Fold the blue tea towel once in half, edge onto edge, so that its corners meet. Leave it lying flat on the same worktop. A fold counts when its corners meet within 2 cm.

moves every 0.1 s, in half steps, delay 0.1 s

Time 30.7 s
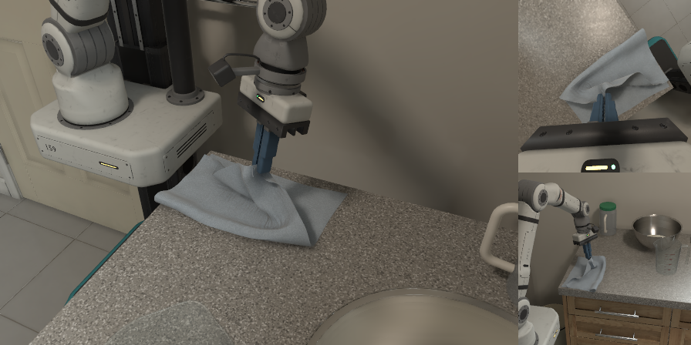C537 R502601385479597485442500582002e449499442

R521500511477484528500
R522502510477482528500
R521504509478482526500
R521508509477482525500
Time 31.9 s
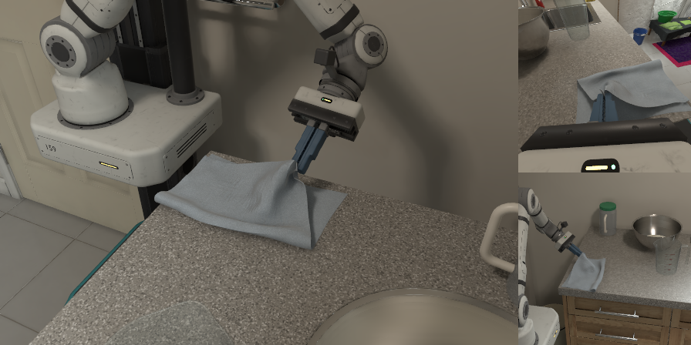C537 R516607390453554430417501555002e474513452

R522522507469482518500
R522522507469482515500
R522524507471482515500
R522528510482488510500
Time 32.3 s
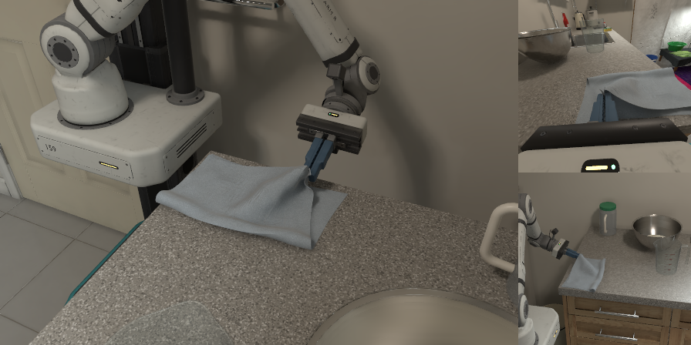C537 R521613392459528413410500543002e486525456

R521530511
R515518507
hold
hold
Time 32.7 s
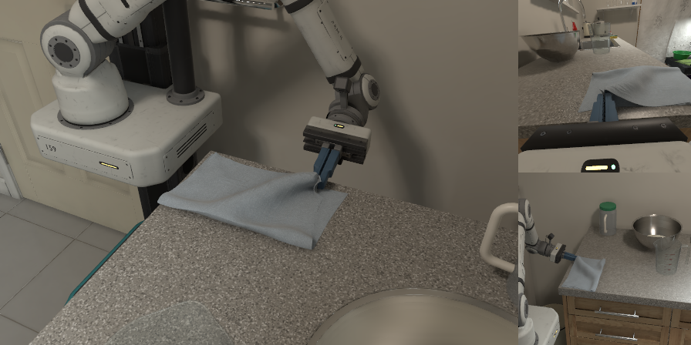C537 R524617394460524412409500541002e490529457

hold
hold
hold
R500500500500500500526
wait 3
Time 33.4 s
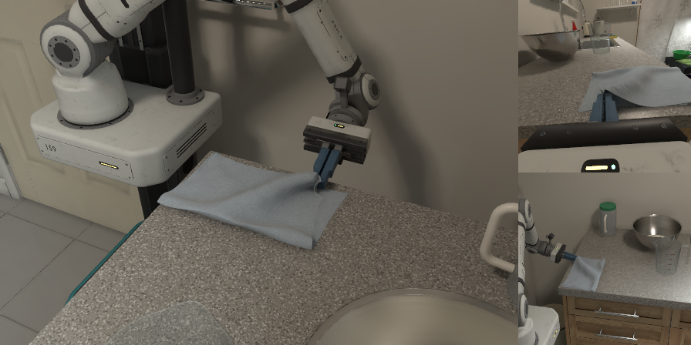C537 R524617394460525412409500541011e490529457

hold
hold
hold
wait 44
R503500509
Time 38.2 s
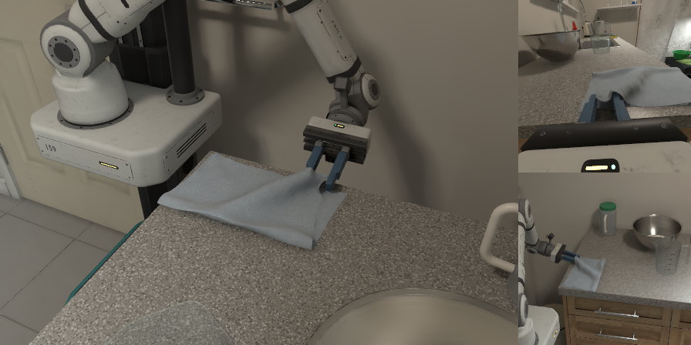C537 R524617394460525412409500541028e490529457

R509500520
R514496533
R518490542500500500534
R516482539509502497500
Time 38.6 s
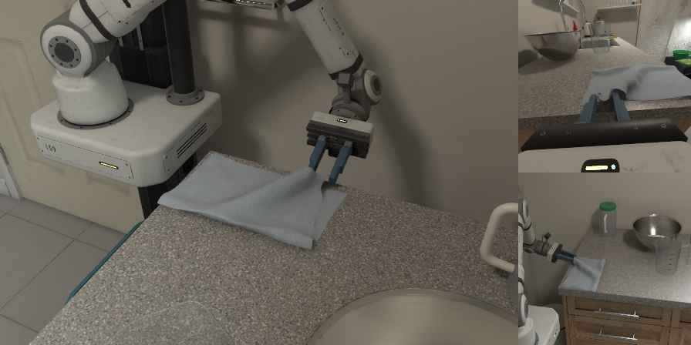C537 R526616399460525412409500541028e491530459

R509472527524502489500
R500466514531502485500
R492466509534502484500
R490468505534502484500
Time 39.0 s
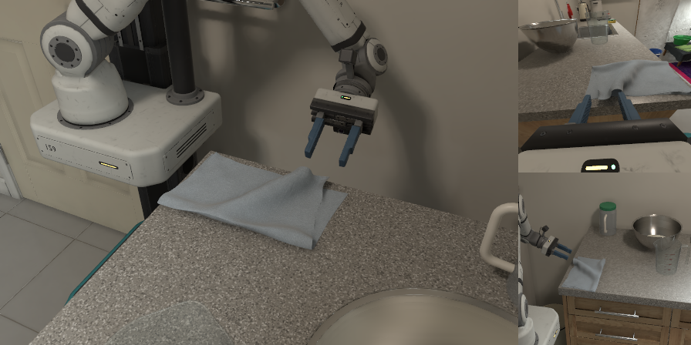C537 R528610404462542418409500542054e485522462

R486468503535502482500
R484472499535502482500
R483476494534502484500
R482478491534502484500
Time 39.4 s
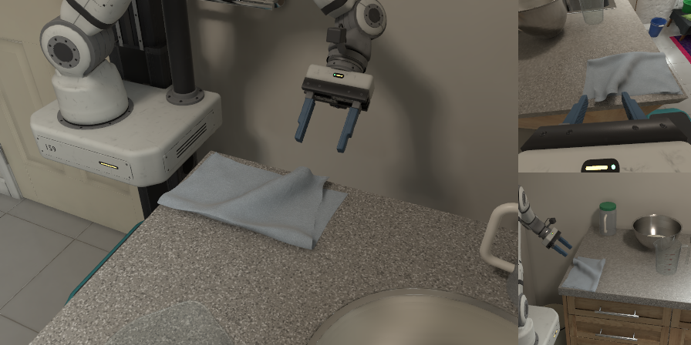C537 R525604405468566432410501543062e473509460

R482480488534504484500
R482486484536504485500
R484490480533502486500
R491494485524500489500
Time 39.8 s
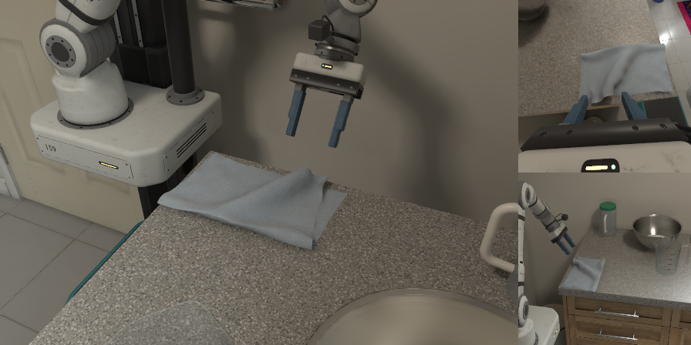C537 R521600401476584452411500545062e461502456

R496498495510500495500
hold
hold
R492514495510500495500
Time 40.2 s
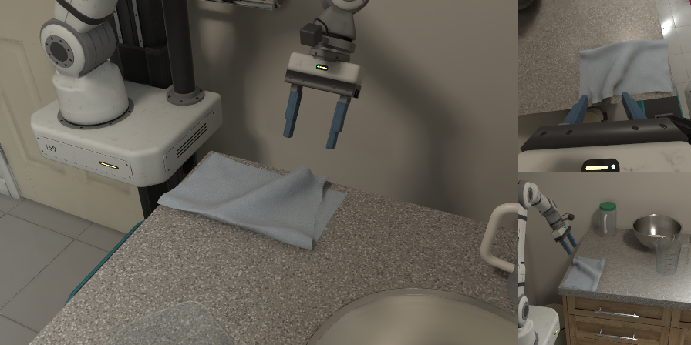C537 R520600400479588458411500545062e458500454

R485534490524500489500
R483554489528500487500
R487568494525500487500
R494564498521500490500
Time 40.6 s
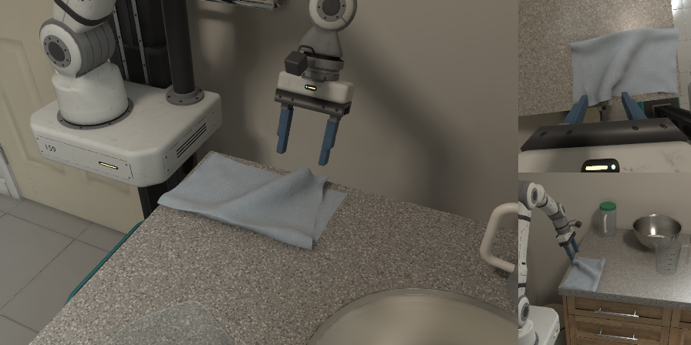C537 R518608398486595472411500545062e456500450

R498554499515500491500
R500540500508500495500
R500530500
R500516500
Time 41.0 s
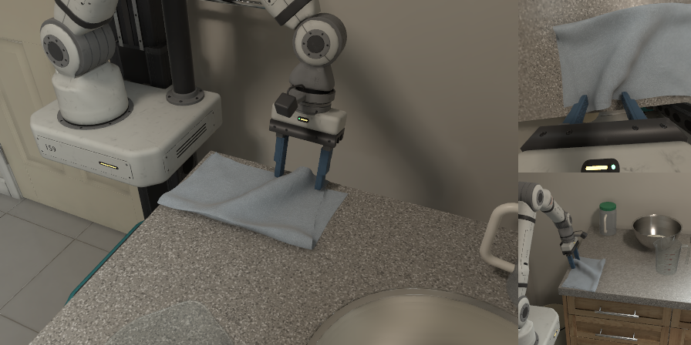C537 R517619398491598481411500545062e459503445

R497508501502500501512
R504508498502500501500
R508508495502500501524
R512508493
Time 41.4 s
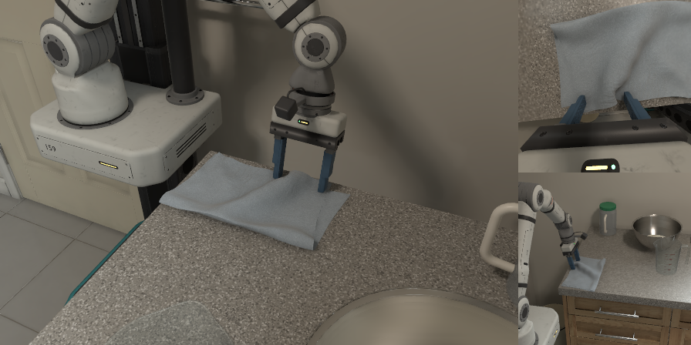C537 R518619398491598481411501545075e459503444

R513508491501500503519
R514508493
R512508493
R507508497
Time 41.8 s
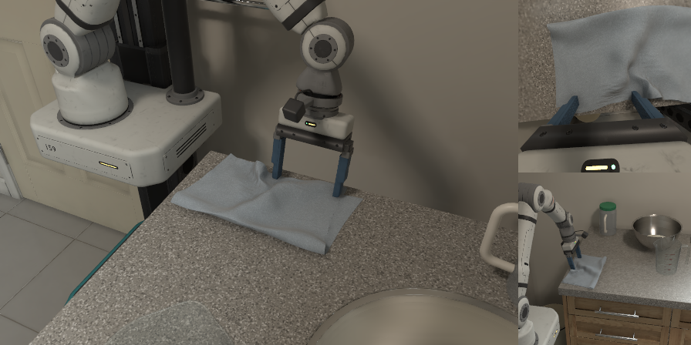C537 R521619397491598481411501545098e461505444

R503506499
R500494500
R500478500
R498458499495500504500
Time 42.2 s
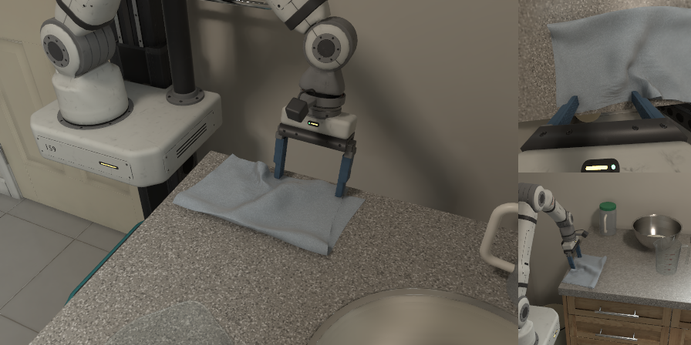C537 R521618396491598481411500545098e461505444

R497444501487500506500
R495430504482500510500
R491420506479500510500
R486418507479500510500
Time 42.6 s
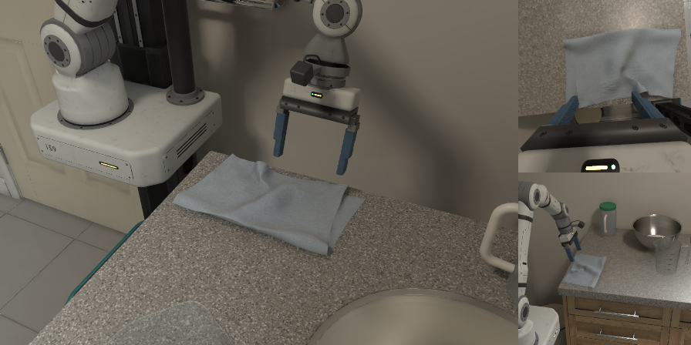C537 R520606397486595472411500545098e458502448

R482426510481500511500
R482442510485500509500
R486458507487500506500
R492476505
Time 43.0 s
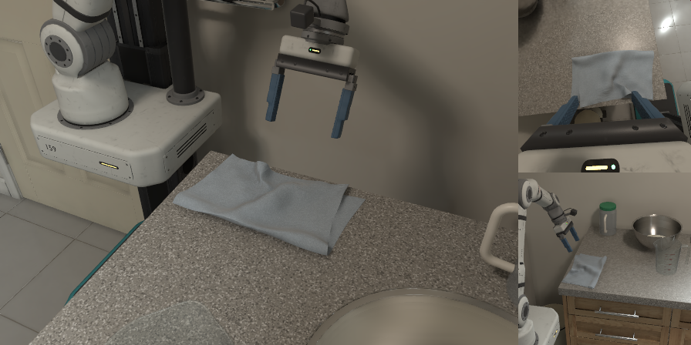C537 R517591399480589460411500545098e452497454

hold
R500500500
hold
R501502498499500502460
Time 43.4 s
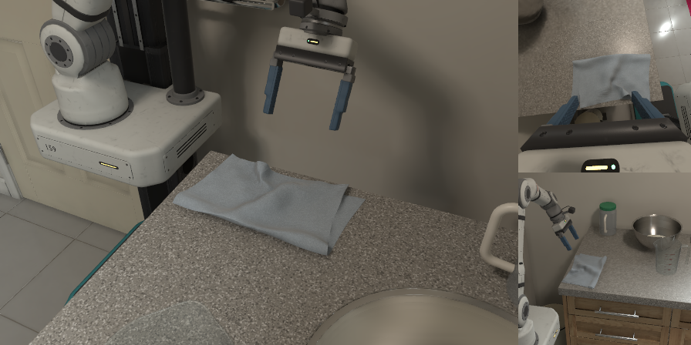C537 R516589399479588458411500545098e451496455

R515508495500498500460
R531516489503498499460
R543530485503496499460
R551542483503494499460
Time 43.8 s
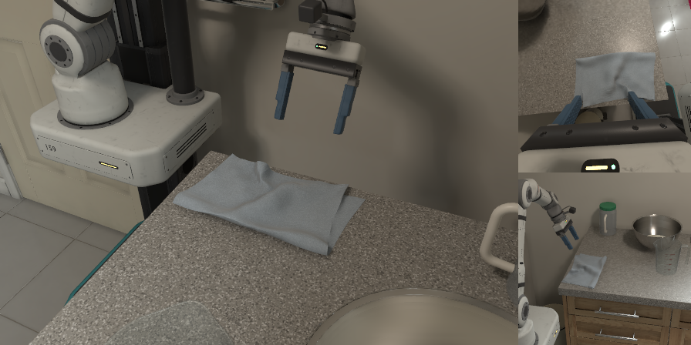C537 R521592398480589459410500544082e454498454

R553556484503492499460
R550568485502492497460
R538572486502492497460
R525568490504492498462
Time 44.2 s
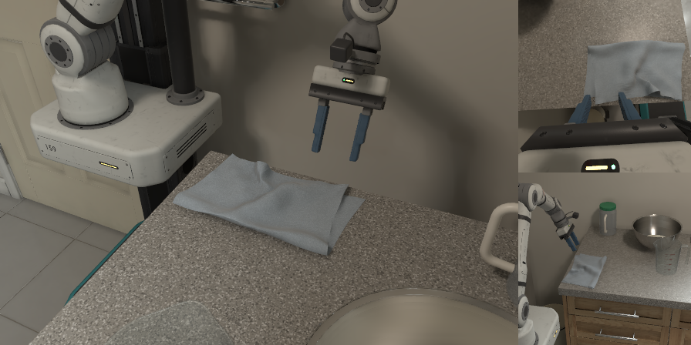C537 R532606394483590459408500538041e467507449

R515558495503494499500
R508546498501494498500
R503534499501496498500
R497526501
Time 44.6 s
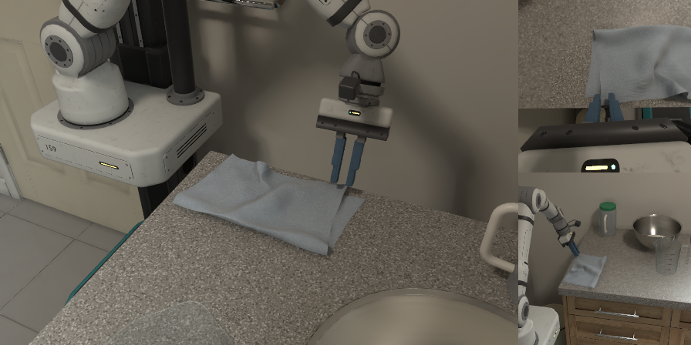C537 R534616393485590460406500534012e471511447

R500520500
R500514500
hold
hold
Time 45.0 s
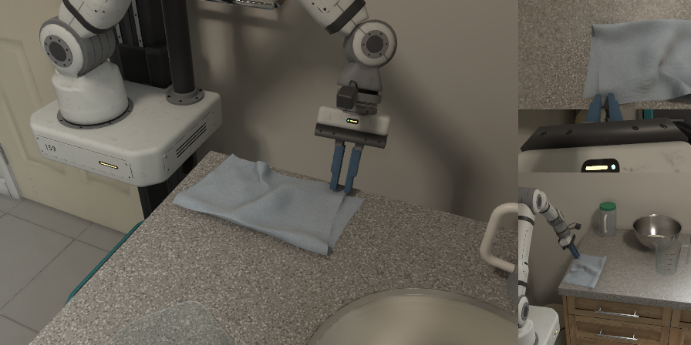C537 R534619393486591460406500534012e472512446

R505510496500502500500
R512510493500504500500
R516510489502504501500
R517510485502504501500
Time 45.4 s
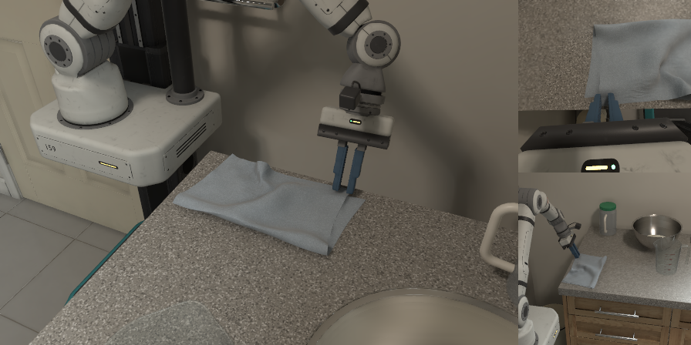C537 R536619392485590460407500536012e473513446

R518510483500506500500
R516510482500506500500
R516510482500504500500
R514510483500504500500
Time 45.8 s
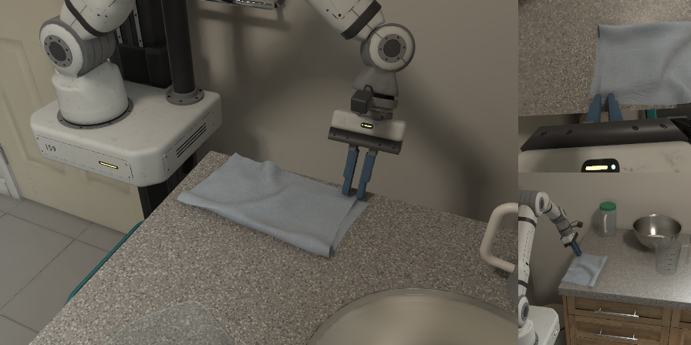C537 R539619389483590461408500539012e476517444

hold
R503508495
R502494497
R499478497500502500540
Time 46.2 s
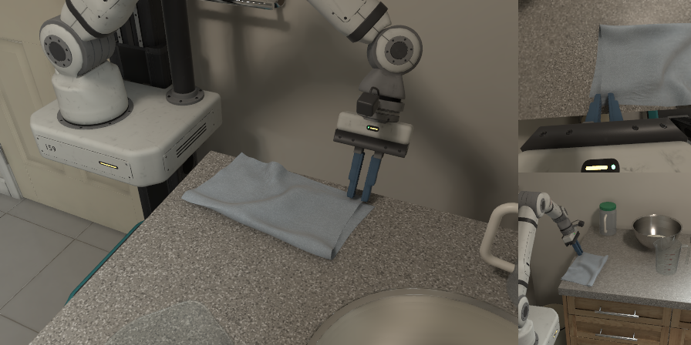C537 R540619388482590461409500541012e477519443

R494454501500504500540
R487434506497504501540
R471422515496506502540
R454418523496508502540
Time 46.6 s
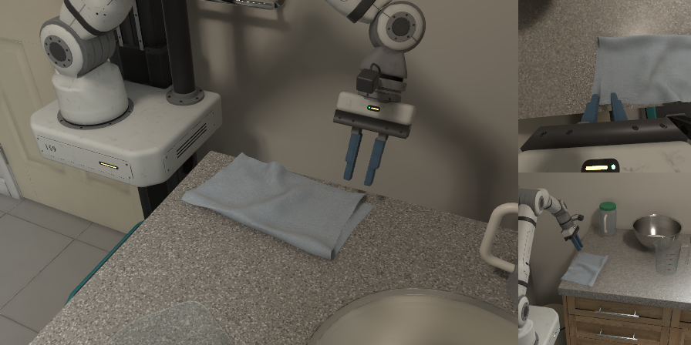C537 R539608388481590460410500543026e474515444

R440424530496508502540
R434438532496508502540
R442456527
R455470521499504502500
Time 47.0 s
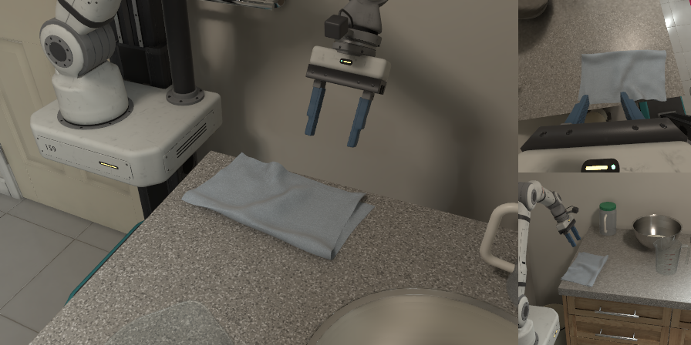C537 R526594395478589459412500548062e462504450

R475484513
hold
R500500500
hold
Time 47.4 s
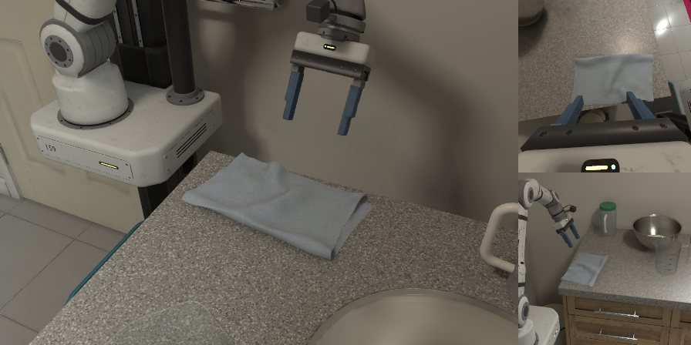C537 R522591397477588459413500549080e457500453

R497502501500500500505
R484514502505502496500
R471528505510504492500
R461548506514506490500
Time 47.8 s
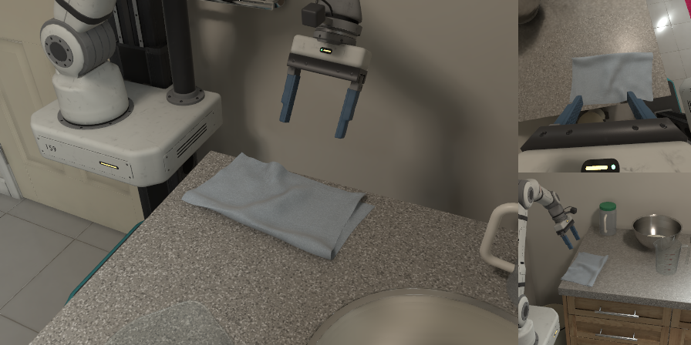C537 R520593397478590461413500550085e456499453

R461564508518506488500
R469576508520506487500
R475578505519506486500
R486568503516506489500
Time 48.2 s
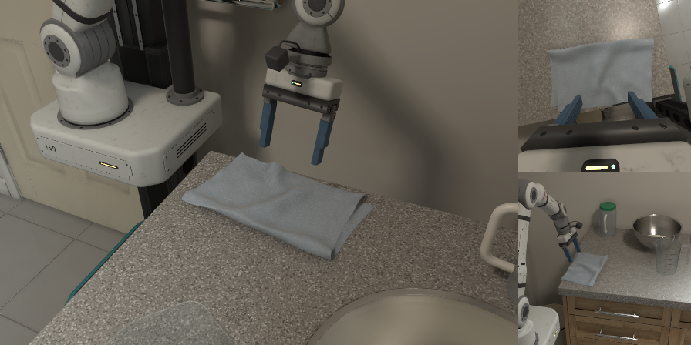C537 R512607399485595474416502554085e452498450

R494554501513504491500
R500540500506502494500
R499532502
R499524502
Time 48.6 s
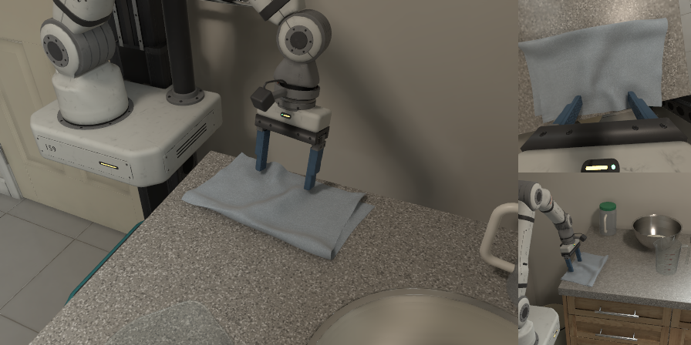C537 R511618399490598481417502556085e454500446

R500516500
R500514500
R500514500501500498507
R502514497501502498500
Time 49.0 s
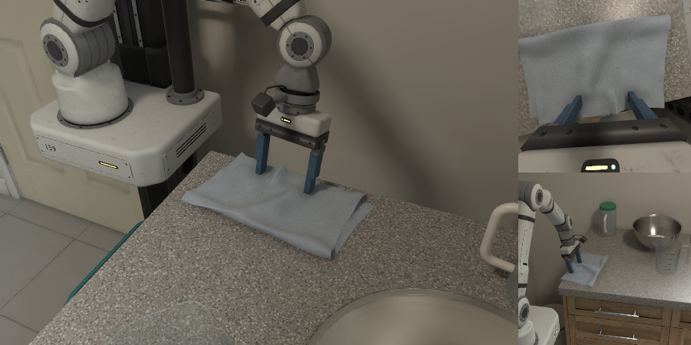C537 R511619399489598482417501556084e456501445

R503514495498504499515
R506514494498506499500
R503514495498506499511
R504514493
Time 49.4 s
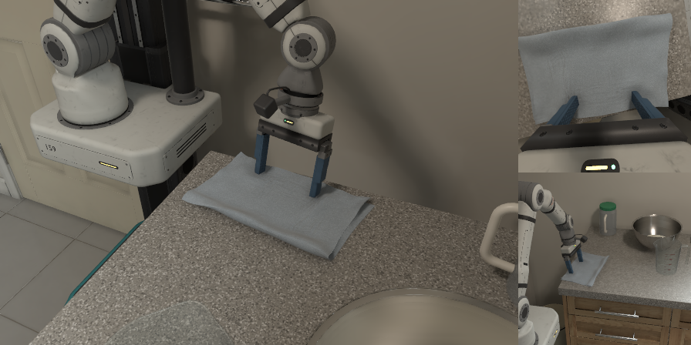C537 R512619398489598483419501558102e457502444

R504514493498504499500
hold
hold
R501514491498498499500
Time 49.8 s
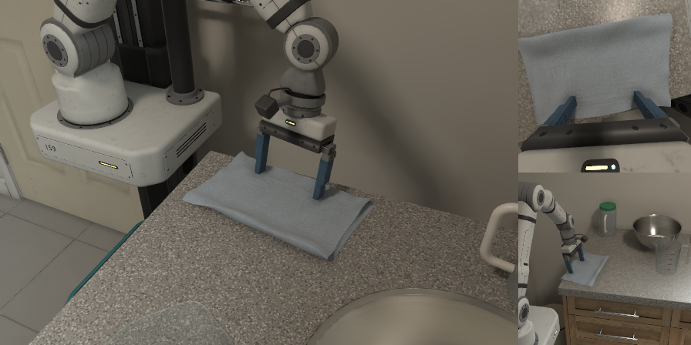C537 R513619397488598483420501560107e457503444

R499514487498494499500
R495514485498492499500
R494514484498492499500
R494514487498494499500
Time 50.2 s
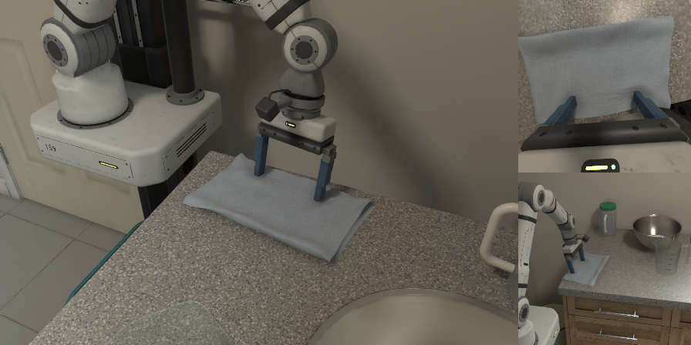C537 R512619396489598483417501556106e457503443

R495510492498496499500
R496496495
R498478496497498501500
R501454498492498505500
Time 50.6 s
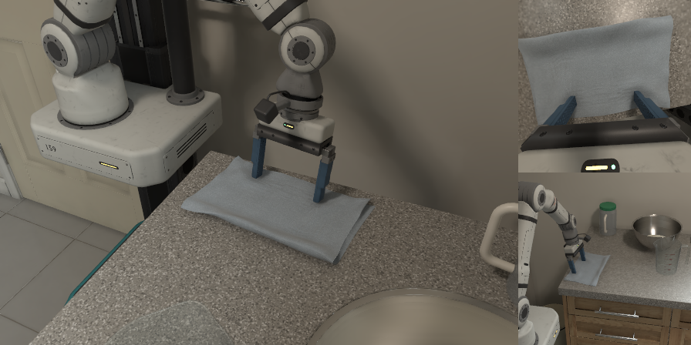C537 R512618395490598482416501554107e456502443

R506438502486496507500
R515426503482496510500
R524418504480494513500
R533420504481494514500
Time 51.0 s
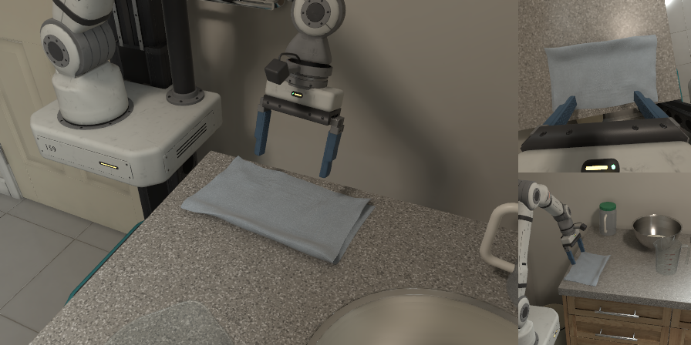C537 R514605395485595472415501552107e453499448

R539430506482496512500
R537446505485498509500
R530462505488498507500
R517480504
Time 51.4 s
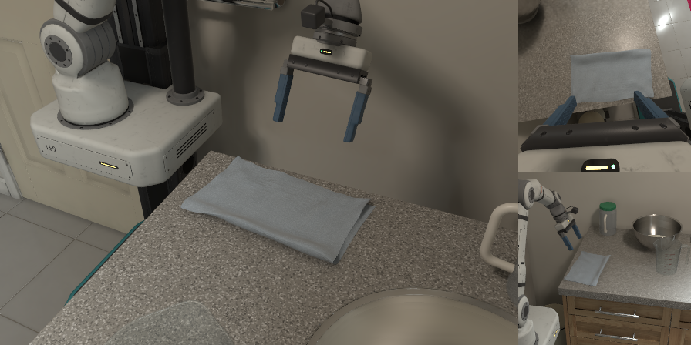C537 R522591396478589461413500549107e456499452

hold
hold
hold
hold
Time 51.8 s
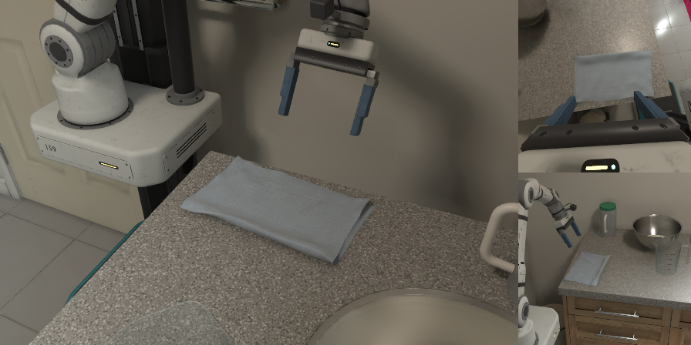C537 R523589397477588459413500549107e457500453

hold
hold
hold
hold
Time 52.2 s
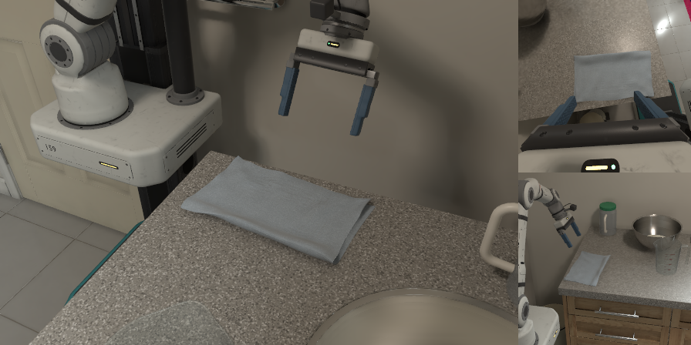C537 R523589397477588459413500549107e457500453

hold
hold
hold
hold
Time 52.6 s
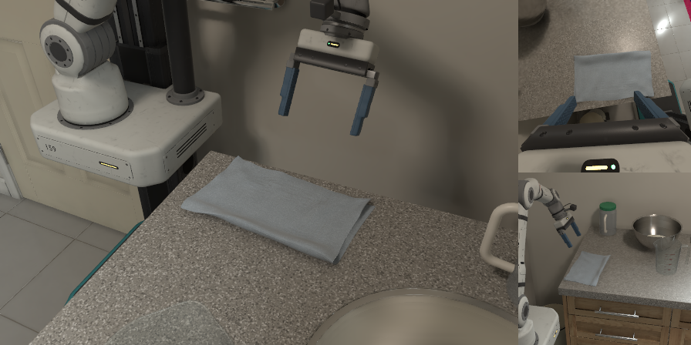C537 R523589397477588459413500549107e457500453

done
